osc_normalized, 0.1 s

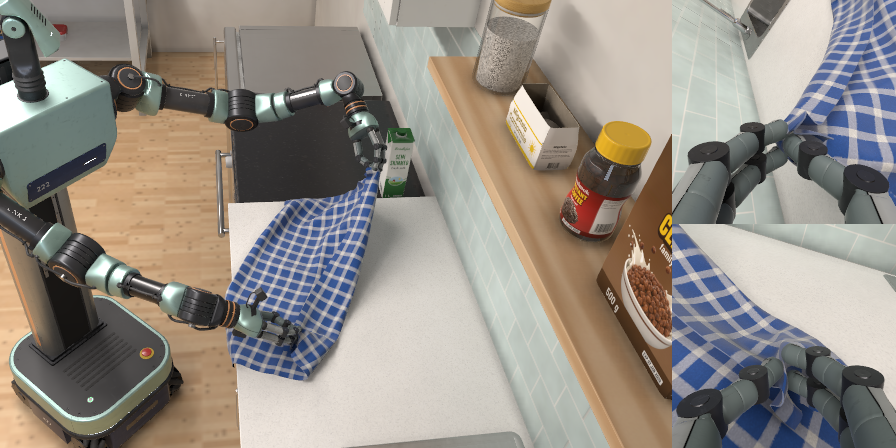R 790 73 960, 63 63 -45, 77 -58 28, 0, tips 0 -9 146, 12 6 147, -12 7 148. L 687 532 1122, 74 -44 -50, -63 -21 -75, 0, tips 0 8 147, 12 -5 147, -12 -4 148. Camera 1348 -702 2194, -38 62 -68, 80 59 9

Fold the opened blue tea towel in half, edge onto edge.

[0.000, 0.000, 0.000, 0.000, 0.000, 0.000, 1.00, 0.000, 0.000, 0.000, 0.000, 0.000, 0.000, 0.000, 0.000, 0.000, 0.000, 0.000, 0.000, 0.000, 0.000, 0.000, 1.00, 0.000, 0.000, 0.000, 0.000, 0.000, 0.000, 0.000, 0.000, 0.000]
